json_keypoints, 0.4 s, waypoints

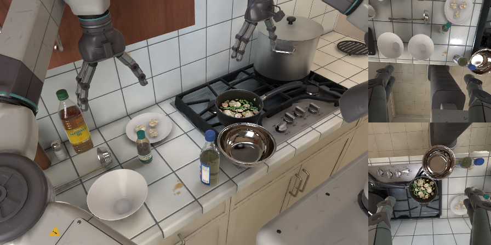R 538 -250 1330, 0 0 -100, 0 100 0, 126, tips 0 -75 146, 12 74 147, -12 74 147. L 526 207 1368, 0 0 -100, 0 -100 0, 126, tips 0 75 145, 12 -74 147, -12 -74 147. Camera -12 345 1724, 65 -38 -66, -54 -84 -5
{"right": {"points": [538.6, -249.5, 1449.6, 538.1, -322.7, 1329.7, 538.2, -176.6, 1329.5], "thumb": [0.0, -74.9, 145.6], "index": [11.5, 73.6, 146.7], "middle": [-11.5, 73.6, 146.7]}, "left": {"points": [526.7, 207.4, 1487.8, 526.4, 134.4, 1367.8, 526.3, 280.5, 1367.8], "thumb": [0.0, 75.1, 145.4], "index": [11.5, -74.1, 146.5], "middle": [-11.5, -74.1, 146.5]}}

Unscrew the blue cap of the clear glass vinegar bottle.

{"right": {"points": [517.6, -233.0, 1439.3, 538.4, -293.3, 1319.8, 517.3, -169.2, 1319.8], "thumb": [0.0, -61.2, 145.8], "index": [11.5, 59.8, 147.0], "middle": [-11.5, 59.8, 147.0]}, "left": {"points": [526.1, 206.5, 1486.5, 519.6, 143.8, 1366.5, 531.6, 269.3, 1366.5], "thumb": [0.0, 61.4, 145.7], "index": [11.5, -59.7, 146.8], "middle": [-11.5, -59.7, 146.8]}}
